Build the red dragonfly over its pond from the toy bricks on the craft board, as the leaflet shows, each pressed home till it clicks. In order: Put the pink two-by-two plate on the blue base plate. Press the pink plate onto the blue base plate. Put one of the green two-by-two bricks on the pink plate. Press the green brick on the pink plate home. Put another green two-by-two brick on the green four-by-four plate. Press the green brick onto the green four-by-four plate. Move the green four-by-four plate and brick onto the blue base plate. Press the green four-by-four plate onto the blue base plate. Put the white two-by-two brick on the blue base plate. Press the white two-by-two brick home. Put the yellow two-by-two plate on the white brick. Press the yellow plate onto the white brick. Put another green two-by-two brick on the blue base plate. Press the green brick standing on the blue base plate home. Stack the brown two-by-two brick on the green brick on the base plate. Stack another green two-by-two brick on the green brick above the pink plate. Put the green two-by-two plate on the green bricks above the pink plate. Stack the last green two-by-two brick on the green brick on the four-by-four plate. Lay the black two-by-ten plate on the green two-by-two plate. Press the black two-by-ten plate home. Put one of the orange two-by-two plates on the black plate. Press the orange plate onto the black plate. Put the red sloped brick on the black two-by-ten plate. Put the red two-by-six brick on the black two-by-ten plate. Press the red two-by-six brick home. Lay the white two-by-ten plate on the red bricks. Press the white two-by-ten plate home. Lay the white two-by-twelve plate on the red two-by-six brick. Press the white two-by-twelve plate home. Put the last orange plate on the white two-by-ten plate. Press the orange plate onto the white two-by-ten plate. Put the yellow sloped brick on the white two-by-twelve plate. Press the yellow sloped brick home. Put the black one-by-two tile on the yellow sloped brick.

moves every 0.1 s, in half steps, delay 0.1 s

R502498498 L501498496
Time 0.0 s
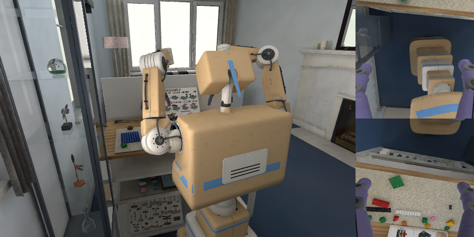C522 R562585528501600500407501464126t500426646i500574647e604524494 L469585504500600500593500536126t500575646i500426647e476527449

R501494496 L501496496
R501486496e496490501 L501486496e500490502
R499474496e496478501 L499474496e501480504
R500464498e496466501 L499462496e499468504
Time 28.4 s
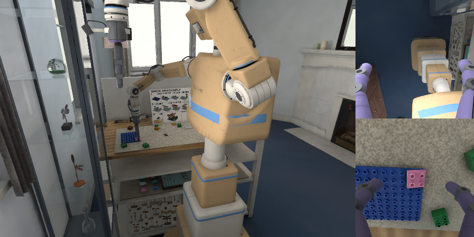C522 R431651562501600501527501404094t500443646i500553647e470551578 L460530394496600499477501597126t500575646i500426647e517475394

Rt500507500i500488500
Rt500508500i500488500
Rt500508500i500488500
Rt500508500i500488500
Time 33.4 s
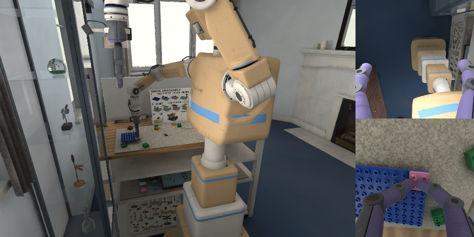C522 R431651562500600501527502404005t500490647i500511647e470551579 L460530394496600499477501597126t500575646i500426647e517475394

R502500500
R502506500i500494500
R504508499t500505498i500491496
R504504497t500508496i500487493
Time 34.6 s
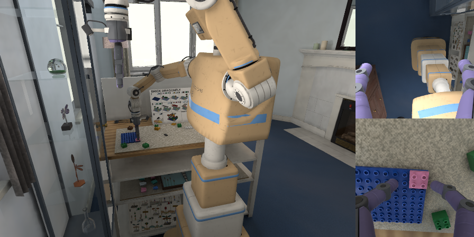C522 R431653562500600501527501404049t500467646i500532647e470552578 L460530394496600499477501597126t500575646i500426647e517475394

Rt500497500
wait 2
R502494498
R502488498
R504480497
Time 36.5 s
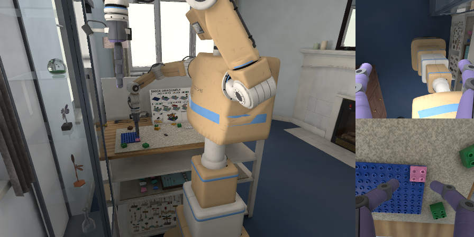C522 R431647562500600501527502404045t500469646i500530647e471549580 L460530394496600499477501597126t500575646i500426647e517475394

Rt500505500i500495500
Rt500505500i500495500
Rt500505500i500495500
Rt500505500i500495500
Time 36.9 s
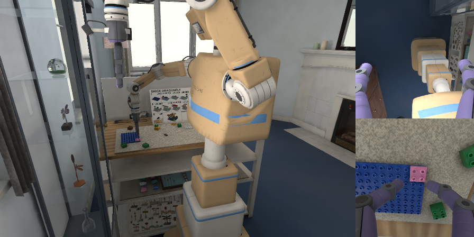C522 R431647562500600501527502404032t500476646i500525647e471549580 L460530394496600499477501597126t500575646i500426647e517475394

Rt500505500i500495500
Rt500505500i500495500
Rt500505500i500495500
Rt500505500i500495500
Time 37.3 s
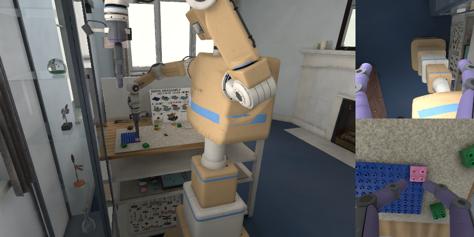C522 R431647562500600501527502404020t500482646i500519647e471549580 L460530394496600499477501597126t500575646i500426647e517475394

Rt500505500i500495500
Rt500505500i500495500
Ri500495500
Rt500503499i500495498
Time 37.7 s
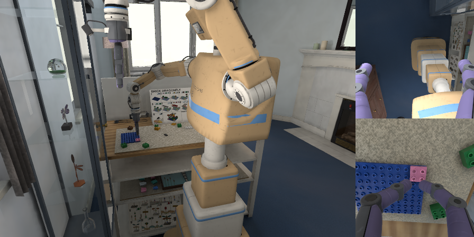C522 R431647562500600501527502404008t500488646i500513647e471549580 L460530394496600499477501597126t500575646i500426647e517475394

Rt500508497i500488495
Rt500503499i500496499
Rt500505498i500493498
Rt500497501i500503502
hold
Rt500496501i500505501
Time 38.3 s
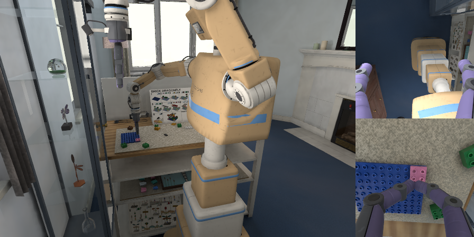C522 R431647562500600501527502404000t500492645i500507645e471549580 L460530394496600499477501597126t500575646i500426647e517475394

R494492489500496500500t500486501i500515501
R480486473500488500500t500480500i500521500
R462488455500478500500t500483500
R448498437500470500500
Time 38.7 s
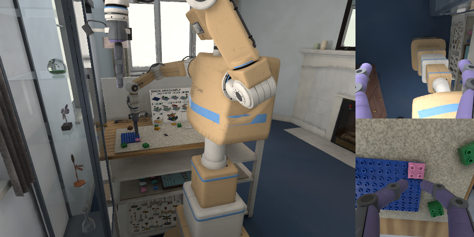C522 R428646559500600501531501405025t500478646i500520647e469549578 L460530394496600498477501597126t500575646i500426647e517475394

R443506430500466500500i500504500
R443510432500466502500
R451508443500472502500
R464504454500478502500
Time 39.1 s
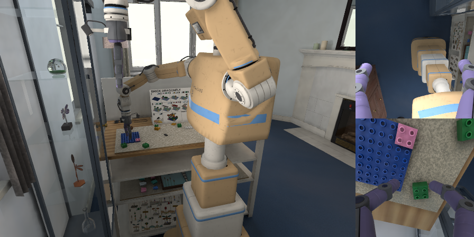C522 R416647547500600501551501414044t500469646i500530646e459551564 L460530394496600498477501597126t500575646i500426647e517475394

R480500473500486502500
R493498487
hold
hold
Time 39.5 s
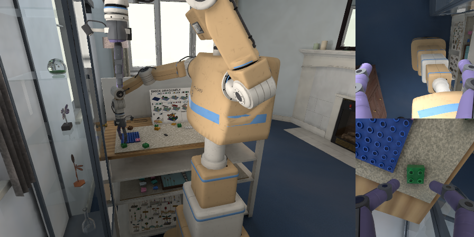C522 R411648540499600501560501420044t500469646i500530646e455553555 L460530394496600499477501597126t500575646i500426647e517475394

hold
hold
R506518499502500500500
R506538501
R506544501
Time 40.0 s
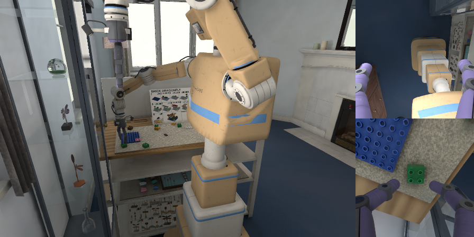C522 R411650540499600501560501420044t500469646i500530646e455553554 L460530394496600499477501597126t500575646i500426647e517475394

R504534499
R504518499
hold
hold
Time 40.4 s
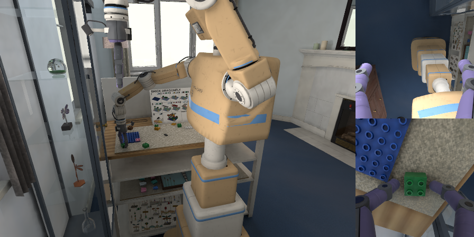C522 R411658540500600501560501420044t500469646i500530646e455559550 L460530394496600499477501597126t500575646i500426647e517475394

R504496499t500506500i500495500
Rt500512500i500488500
Rt500512500
Rt500511500i500488500
